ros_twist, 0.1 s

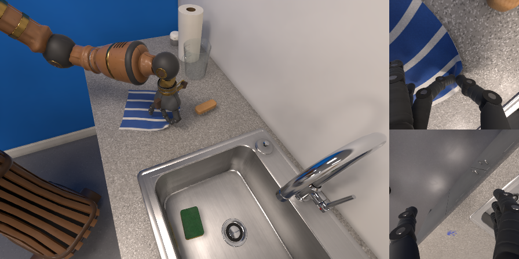R 700 -236 1136, 0 0 -100, 0 100 0, 126, tips 0 -75 145, 23 74 147, 0 74 147, -23 74 147. L 544 428 937, 0 -1 -100, 94 -35 0, 0, tips 0 12 145, 23 -89 140, 0 -4 147, -23 -78 145. Camera 766 8 1507, -16 58 -80, 93 35 6

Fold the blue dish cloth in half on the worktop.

right_twist: {linear: {x: 0.000, y: 0.000, z: 0.000}, angular: {x: 0.00, y: 0.00, z: 0.00}}
right_gripper: {position: 0.126}
right_thumb: {thumb_x: 0.000, thumb_y: 0.000, thumb_z: 0.000}
right_index: {index_x: 0.000, index_y: 0.000, index_z: 0.000}
right_middle: {middle_x: 0.000, middle_y: 0.000, middle_z: 0.000}
right_ring: {ring_x: 0.000, ring_y: 0.000, ring_z: 0.000}
left_twist: {linear: {x: -0.072, y: 0.054, z: 0.054}, angular: {x: 0.08, y: -0.02, z: -0.08}}
left_gripper: {position: 0.000}
left_thumb: {thumb_x: 0.000, thumb_y: 0.000, thumb_z: 0.000}
left_index: {index_x: 0.000, index_y: 0.000, index_z: 0.000}
left_middle: {middle_x: 0.000, middle_y: 0.000, middle_z: 0.000}
left_ring: {ring_x: 0.000, ring_y: 0.000, ring_z: 0.000}
